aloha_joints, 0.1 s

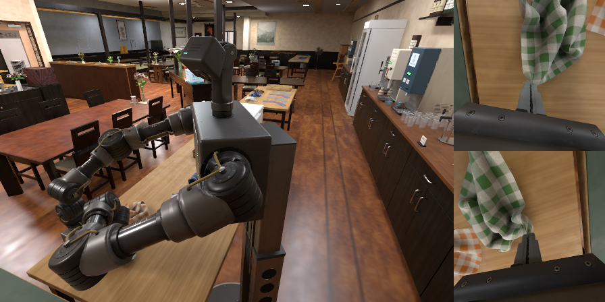R joints 78 1 -113 52 -65 4 1, 596 -95 72, 0 0 -100, 59 81 0, 2. L joints 66 2 -95 89 -78 -31 132, 438 -15 73, 12 -8 -99, -67 -74 -2, 2. Torso joints 860. Base. Camera 161 645 841, -17 -88 -45, -98 19 0
[1.145, 0.029, -1.658, 1.549, -1.360, -0.534, 2.307, 0.02, 1.365, 0.021, -1.971, 0.915, -1.126, 0.070, 0.010, 0.02, 0.860, 0.000, 0.000, 0.000]

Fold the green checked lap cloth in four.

[1.145, 0.030, -1.657, 1.549, -1.360, -0.533, 2.306, 0.00, 1.366, 0.021, -1.968, 0.915, -1.129, 0.068, 0.009, 0.01, 0.864, 0.000, 0.000, 0.000]
